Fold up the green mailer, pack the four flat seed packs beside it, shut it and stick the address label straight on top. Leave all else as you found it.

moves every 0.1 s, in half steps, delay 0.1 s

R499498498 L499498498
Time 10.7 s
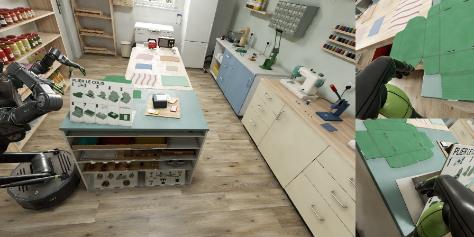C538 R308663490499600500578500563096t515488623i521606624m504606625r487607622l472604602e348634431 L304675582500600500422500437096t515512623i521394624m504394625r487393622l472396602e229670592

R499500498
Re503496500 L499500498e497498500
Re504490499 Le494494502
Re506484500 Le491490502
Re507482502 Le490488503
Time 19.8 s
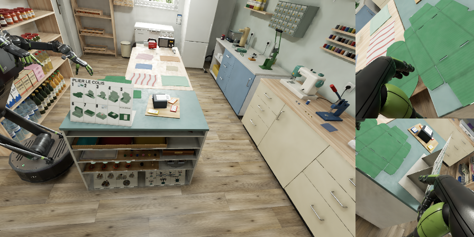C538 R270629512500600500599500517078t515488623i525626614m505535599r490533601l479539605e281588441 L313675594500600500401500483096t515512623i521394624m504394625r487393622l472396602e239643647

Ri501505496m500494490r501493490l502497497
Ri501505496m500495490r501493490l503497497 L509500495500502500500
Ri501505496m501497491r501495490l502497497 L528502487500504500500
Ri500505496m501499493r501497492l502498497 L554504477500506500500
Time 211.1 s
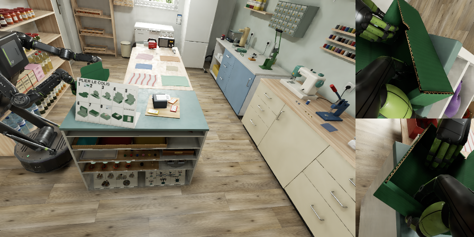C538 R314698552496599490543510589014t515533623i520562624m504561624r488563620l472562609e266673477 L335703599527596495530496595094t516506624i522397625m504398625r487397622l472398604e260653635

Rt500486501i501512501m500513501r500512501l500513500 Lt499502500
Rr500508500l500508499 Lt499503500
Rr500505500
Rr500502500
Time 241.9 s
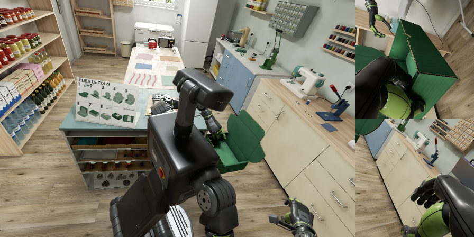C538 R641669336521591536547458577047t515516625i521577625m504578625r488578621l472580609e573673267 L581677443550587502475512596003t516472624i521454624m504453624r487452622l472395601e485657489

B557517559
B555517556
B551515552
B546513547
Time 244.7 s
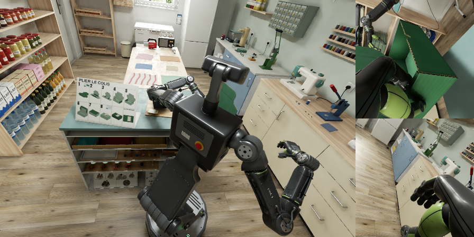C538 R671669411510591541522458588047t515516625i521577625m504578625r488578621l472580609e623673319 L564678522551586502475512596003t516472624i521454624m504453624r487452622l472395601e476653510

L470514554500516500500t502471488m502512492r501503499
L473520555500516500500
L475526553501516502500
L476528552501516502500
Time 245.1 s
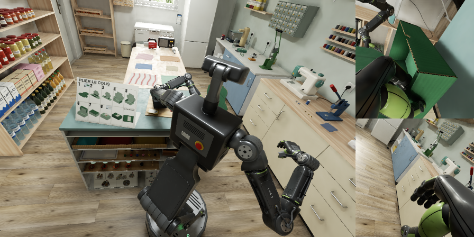C538 R671669411510591541522458588047t515516625i521577625m504578625r488578621l472580609e623673319 L558682534551586496488512599003t516472623i521454624m504454624r488453622l472395601e483654512

L480524541501512502500
L487518527501508502500e523488512
L493510514
L495500504500502500500
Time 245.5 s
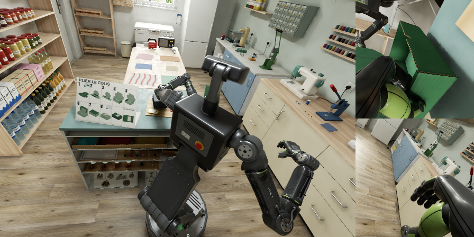C538 R671669411510591541522458588047t515516625i521577625m504578625r488578621l472580609e623673319 L554687542550586492496512599003t516472623i521454624m504454624r488453622l472395601e488652514

L499498498
hold
hold
L497502500
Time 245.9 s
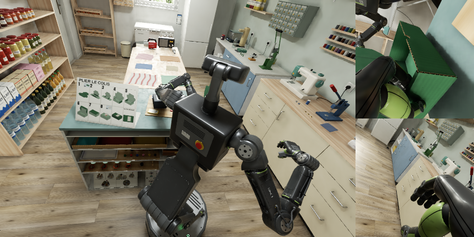C538 R671669411510591541522458588047t515516625i521577625m504578625r488578621l472580609e623673319 L554687543550586491497512599003t516472623i521454624m504454624r488453622l472395601e488652514

L494508500
L493516501
L491522502498500501500
L490524501
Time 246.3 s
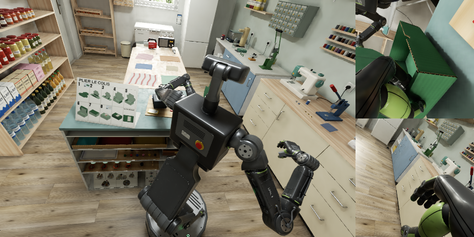C538 R671669411510591541522458588047t515516625i521577625m504578625r488578621l472580609e623673319 L553690543550586491497512599003t516472623i521454624m504454624r488453622l472395601e488653514

L489522499
L492516499
L493510501499502498500
hold
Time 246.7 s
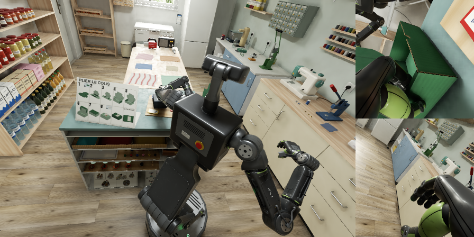C538 R671669411510591541522458588047t515516625i521577625m504578625r488578621l472580609e623673319 L551695544549587491497512599003t516472623i521454624m504454624r488453622l472395601e488654513

L499500498500500500500
hold
hold
L499496498
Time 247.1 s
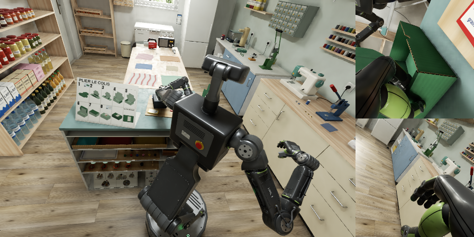C538 R671669411510591541522458588047t515516625i521577625m504578625r488578621l472580609e623673319 L551696544549586490497513599003t516472623i521454624m504454624r488453622l472395601e488655513

hold
hold
L500496497
hold
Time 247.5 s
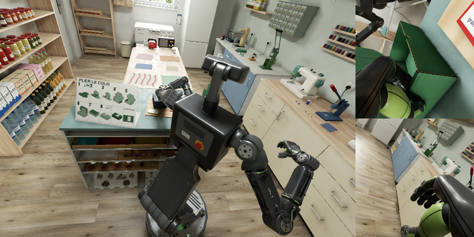C538 R671669411510591541522458588047t515516625i521577625m504578625r488578621l472580609e623673319 L551695544549587490497513599003t516472623i521454624m504454624r488453622l472395601e488655513

L497496497
hold
hold
Lt501485496i499511495m501506497r500501500
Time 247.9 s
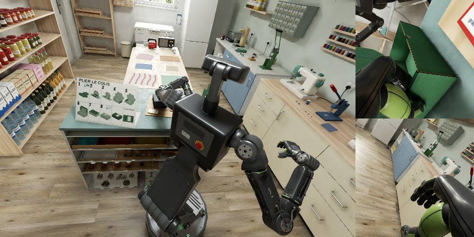C538 R671669411510591541522458588047t515516625i521577625m504578625r488578621l472580609e623673319 L551695543549587490497513599003t516472623i521454624m504454624r488453622l472395601e488654513

Lt500499500i500501500m500501500r500501500
Lt500502500i501498501m500498500r500498500l500498499
Lt500504500i501495502m500495500r500496500l500495497
Lt500509500i500485500m499483500r500485500l500490493
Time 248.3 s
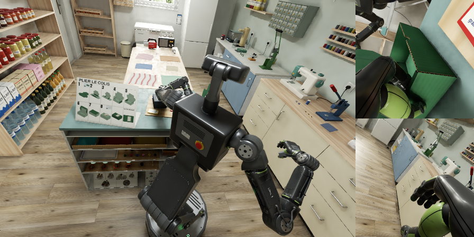C538 R671669411510591541522458588047t515516625i521577625m504578625r488578621l472580609e623673319 L551695543549586490497513599007t516474624i520452625m503453624r488453622l472394600e488654513

Lt500521500i500469499m500472502r499473500l498484486
Li501469500m501472501r500471500l498487487
Lt500509500m501483500l498492491
Lt499498500m501491499r501490499l500498498
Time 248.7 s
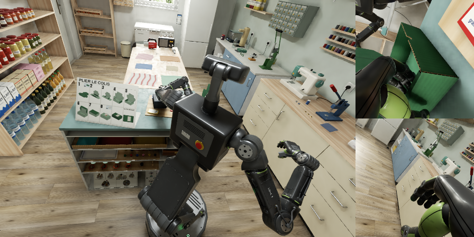C538 R671669411510591541522458588047t515516625i521577625m504578625r488578621l472580609e623673319 L551695543549586490497513599057t516494624i521421626m503422626r487423622l470377587e488654513

Ll501502502
Ll502505505
Ll501506506
Ll501506506
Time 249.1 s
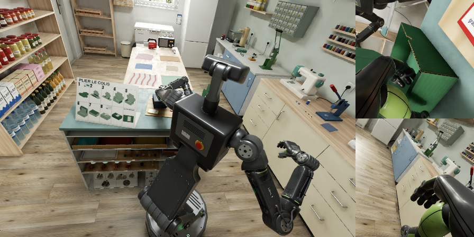C538 R671669411510591541522458588047t515516625i521577625m504578625r488578621l472580609e623673319 L551695543549586490497513599058t515490624i521417626m504417625r488417622l471380589e488654513

Ll500505505
Ll500508507
L499486498t500504501i500495500m500495501r500495500l500505504
L497466497l501505504
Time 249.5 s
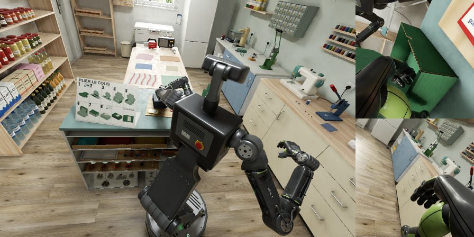C538 R671669411510591541522458588047t515516625i521577625m504578625r488578621l472580609e623673319 L551695543549586490497513599059t515490624i521417626m504417625r488416622l471388597e488654513

L496444498t500503500m500497500l500504503e485474510
L493430501e482462513
L491434502500494503500l500505503
L490452503498486507500l500505503
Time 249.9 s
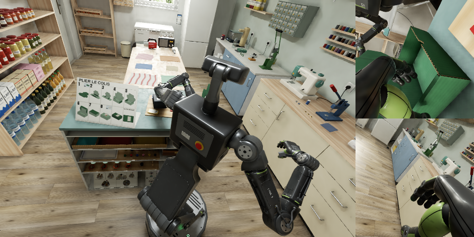C538 R671669411510591541522458588047t515516625i521577625m504578625r488578621l472580609e624673319 L550683544549587491497513599067t514494624i521412626m504413625r488412622l471393601e485648515

L487468509496480511500l501509505
L483474517495474512500l500507504
L480478523495472512500l501509504
L477482528495472515500l500507503
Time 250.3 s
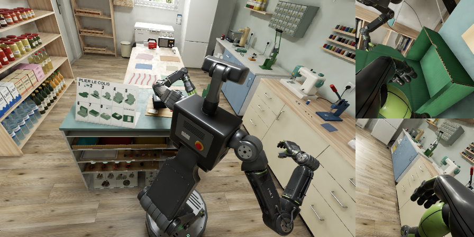C538 R671669411510591541522458588047t515516625i521577625m504578625r488578621l472580609e624673319 L547676547543590496479515597067t514494624i521412626m504413625r488412622l472402606e482645515

L472484532495474515500l501506502
L469486534496474514500
L469490534497472515500
L472494535497472515500
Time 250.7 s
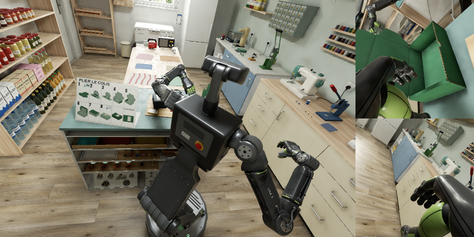C538 R671669411510591541522458588047t515516625i521577625m504578625r488578621l472580609e624673319 L541674554534594499460515591067t515494624i521412626m504413625r488412622l473410609e482642516

L472498532496474514500l500501501
L468500527496474514500
L465502524496472514500l499500500
L461504522497472515500l500499500e485484497
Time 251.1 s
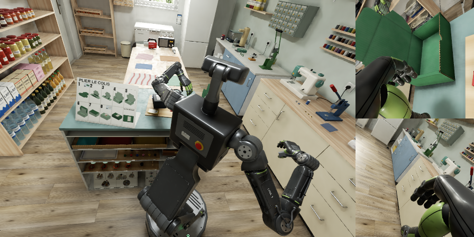C538 R671669411510591541522458588047t515516625i521577625m504578625r488578621l472580609e624673319 L533674562522598502439512578067t515494624i521412626m504413625r488412622l473411609e481640516

L459508519497474515500
L455510518496472514500
L449514517495472515500
L446516517496474514500
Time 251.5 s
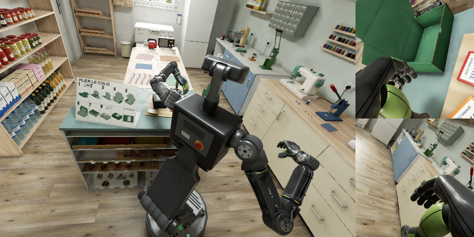C538 R671669411510591541522458588047t515516625i521577625m504578625r488578621l472580609e623673319 L523676566510599502422507563067t515494624i521412626m504413625r488412622l472409609e477637515

L452518515498476513500
L461514510498482510500
L477508504498488507500
L490502501
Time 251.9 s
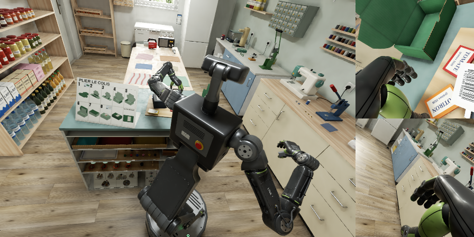C538 R671669411510591541522458588047t515516625i521577625m504578625r488578621l472580609e623673319 L513680569501600500413501549067t515494624i521412626m504413625r488412622l472409609e474637514

hold
hold
hold
hold
L500512494
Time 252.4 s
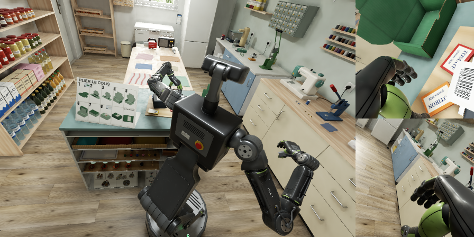C538 R671669411510591541522458588047t515516625i521577625m504578625r488578621l472580609e623673319 L512680569500600500412500548067t515494624i521412626m504413625r488412622l472409609e474637514

L499530493
L498544491
L497552490
L498552491
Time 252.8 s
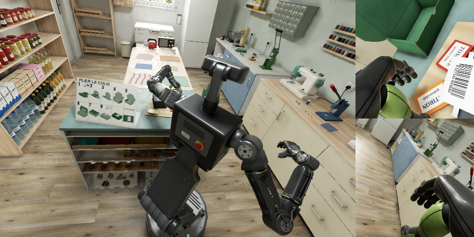C538 R671669411510591541522458588047t515516625i521577625m504578625r488578621l472580609e623673319 L512690568500600500412500548067t515494624i521412626m504413625r488412622l472409609e473640513

L499544493
L500538494501500502500
L500530497
L502520499
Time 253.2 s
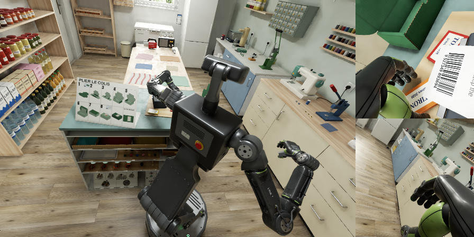C538 R671669411510591541522458588047t515516625i521577625m504578625r488578621l472580609e623673319 L512698567500600500412500548067t515494624i521412626m504413625r488412622l472409609e473642512

L499510498
L499504498
hold
hold
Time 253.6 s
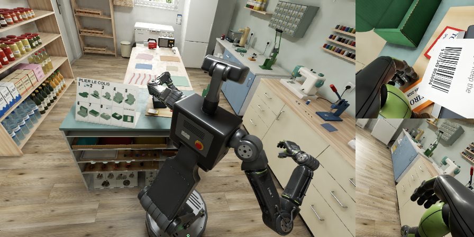C538 R671669411510591541522458588047t515516625i521577625m504578625r488578621l472580609e623673319 L512701567500600500412500548067t515494624i521412626m504413625r488412622l472409609e474644512

hold
Lt500495500i500503500m500505500r500505500l500505500
hold
Lt500495500i500503500m500505500r500505500l500505500
Lt500495500i500504500m500505500r500505500l500505500
Lm500505500r500505500l500506500
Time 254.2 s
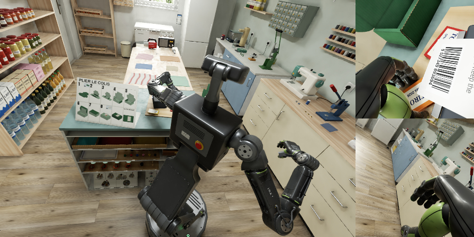C538 R671669411510591541522458588047t515516625i521577625m504578625r488578621l472580609e623673319 L512701567500600500412500548057t515489624i521415626m504418625r488417622l473416609e474644512

Lt500496500i500504500m500505500r500505500l500505500
Lt500496500i500504500m500505500r500505500l500505500
Lt500501500i500505500m500499500r500505500l500506500
Li500505500m500499500r500505500l500505500
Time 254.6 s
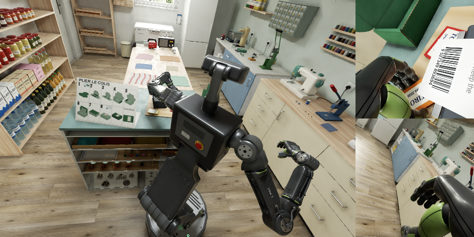C538 R671669411510591541522458588047t515516625i521577625m504578625r488578621l472580609e623673319 L512701567500600500412500548050t515486624i521420626m504422626r488423622l473422609e474644512

Li500506500r499500500l500505500
Lt500495500i500501500m500502500r499500500l500499500
Lt501488499i500502499m500503499r500501500l500499500
Lt501483498i500505499m500505499l500498500
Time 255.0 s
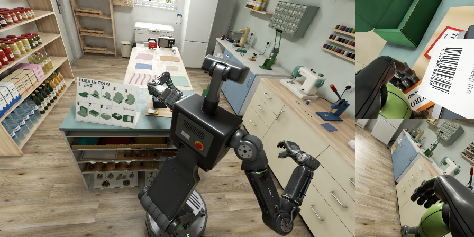C538 R671669411510591541522458588047t515516625i521577625m504578625r488578621l472580609e623673319 L512701567500600500412500548050t515487624i521423626m504422625r487425622l472427609e474644512

Li500507499
Lt501485498i500509499m500505499r500503499l500501500
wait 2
L500500497t500488499i500507499m500504500r500501500
L500502497t500491499i500505499m500503500
L500502497t500493499i500504499
L500504497t500494499m500502499r500500501
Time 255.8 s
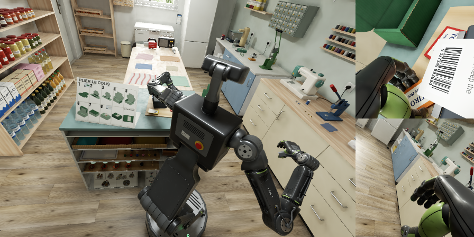C538 R671669411510591541522458588047t515516625i521577625m504578625r488578621l472580609e623673319 L512701567500600501412500548048t515486624i521424625m504424625r487426622l472427609e474644512

Lt500494500i500503500
Lt500495500i500502500m500501500
Lr500501500
Lt500495500
Lt500493500
Lt501487499i499505500m500503500r500502499
Lt501481497i499508499m500504499r500503499
Lt501480497i500509499m501505499
hold
Li500510499
hold
L502500499
L508490503
L518476508
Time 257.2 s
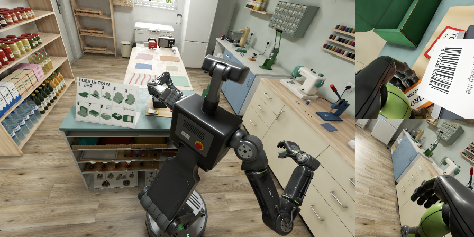C538 R671669411510591541522458588047t515516625i521577625m504578625r488578621l472580609e623673319 L512701567500600500412499548046t515485624i521424626m504424626r487426621l472427609e475644512

L526460509500498500500t501484497i500509498
L529448504500496500500t501484497i500511498m499507499l500504500e502480509
L532436494500490500500
L533434480502484499500t502483497
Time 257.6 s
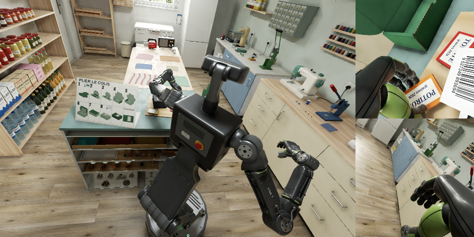C538 R671669411510591541522458588047t515516625i521577625m504578625r488578621l472580609e623673319 L518692569499600500411499546039t515481624i521427625m504426625r487428621l472429609e475640514

L535438470502482499500
L538444465499482498500
L541460462499482498500
L544476462500482500500
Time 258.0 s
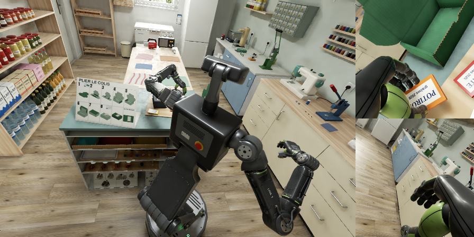C538 R671669411510591541522458588047t515516625i521577625m504578625r488578621l472580609e623673319 L526679563500600500406500534039t515481625i521427625m504427625r487428621l472431609e467636510

L547488460500482500500
L550492457500482497500
L552494453500482497500
L555494450499482498500
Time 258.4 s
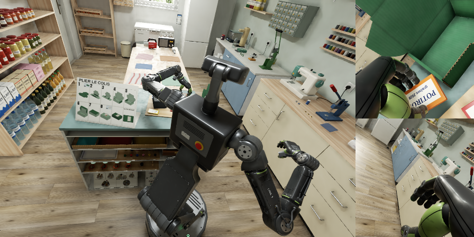C538 R671669411510591541522458588047t515516625i521577625m504578625r488578621l472580609e623673319 L536677555500600501402500522039t515481625i521427625m504427625r487428621l472431609e464633509

L554494449499484498500
L551494449500482500500
L547496450500482500500t502481496i499509498m501505499r500501500
L542500451500482497500
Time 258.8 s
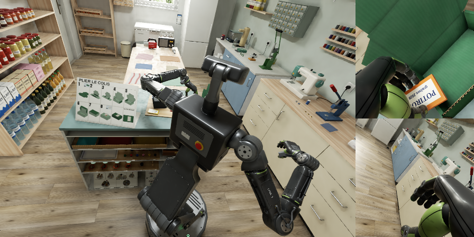C538 R671669411510591541522458588047t515516625i521577625m504578625r488578621l472580609e623673319 L549676543499600500400499507039t515481625i521427625m504427625r487428621l472431609e462633508

L534514450499480498500
L524528451500478500500
L515530459500482500500
L508526469500488500500
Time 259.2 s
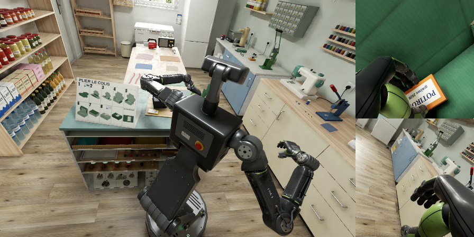C538 R671669411510591541522458588047t515516625i521577625m504578625r488578621l472580609e623673319 L556681532500600500400500492039t515481625i521427625m505427626r487429621l472431609e461632507

L504514483500494500500
L500504494499498498500
hold
hold
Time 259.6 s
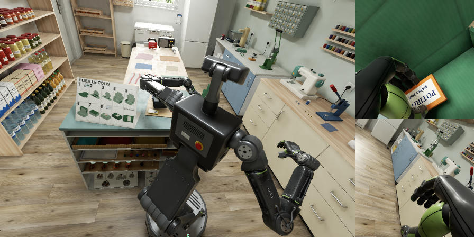C538 R671669411510591541522458588047t515516625i521577625m504578625r488578621l472580609e623673319 L556684529500600500401500487039t515481625i521427625m505427626r487429621l472431609e461632506

hold
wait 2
L498498501
hold
hold
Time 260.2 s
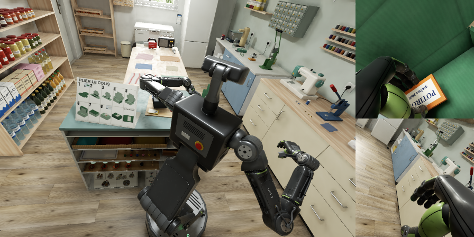C538 R671669411510591541522458588047t515516625i521577625m504578625r488578621l472580609e623673319 L556684530500600500401500488039t515481625i521427625m505427626r487429621l472431609e461632506

hold
L499510498501504502500
L500524500501510502500
L502538499500518500500
L500544497500522500500
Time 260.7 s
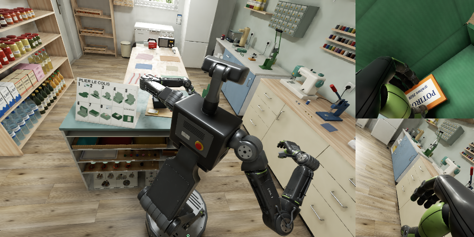C538 R671669411510591541522458588047t515516625i521577625m504578625r488578621l472580609e623673319 L556687530500600500400500493039t515481625i521427625m505427626r487429621l472431609e462635507

L499542498500522500500
L499536498502518499500
L497532497
L500530497500502500500
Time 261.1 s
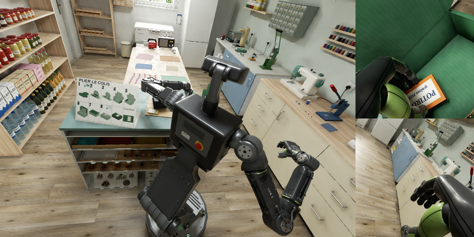C538 R671669411510591541522458588047t515516625i521577625m504578625r488578621l472580609e623673319 L556697529500600501400500508039t515481625i521427625m505427626r487429621l472431609e463638507

L499524498
L499520498
L500514500
L500512500e503498503
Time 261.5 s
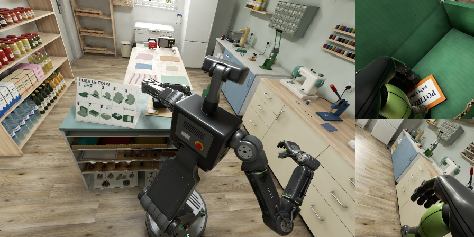C538 R671669411510591541522458588047t515516625i521577625m504578625r488578621l472580609e623673319 L556701529500600501400500508039t515481624i521427625m505427626r487429621l472431609e464640507

hold
hold
hold
Lt501491498i500504499m500503499
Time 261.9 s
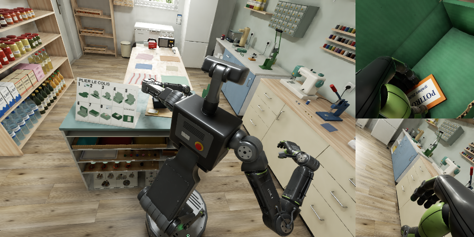C538 R671669410510591541522458588047t515516625i521577625m504578625r488578621l472580609e624673319 L556701529500600501400500508039t515481624i521427625m505427626r487429621l472431609e464639508

Lt499500500i500501500m500501500
Lt500502500i500498500m500498500r500498500l500498500
Lt500504500i500496500m500496500r500495500l500495500
Lt500511500i500489500m500489500r500488500l500484500
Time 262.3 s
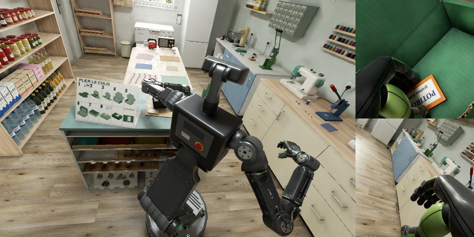C538 R671669410510591541522458588047t515516625i521577625m504578625r488578621l472580609e624673319 L557701529500600501400500508042t515481624i521425625m505425626r487427621l472429609e464640508

Lt500515500i500489500m500489500r500487500l501485501
Lt500516500l501490500
Lt500514500l501496499
Lt500504500l500498499
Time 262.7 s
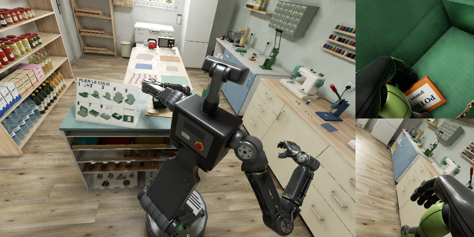C538 R671669411510591541522458588047t515516625i521577625m504578625r488578621l472580609e624673319 L556703529500600500400500508068t515497624i521414625m505414626r487414621l473415610e464640508

Lt500497501
Lt500495501m499500500l498494498
Lt500495500l499496499
Ll499496499
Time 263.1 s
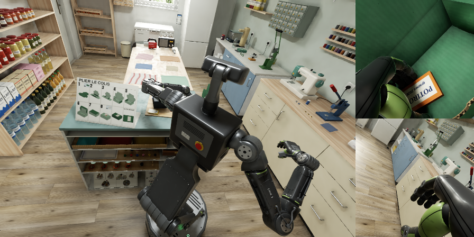C538 R671669411510591541522458588047t515516625i521577625m504578625r488578621l472580609e624673319 L556703529500600500400500508065t515494625i521414625m504414626r487414621l473413610e464640508

Ll499496499
Ll500499499
L499492498
L500480500500502500500l500501500
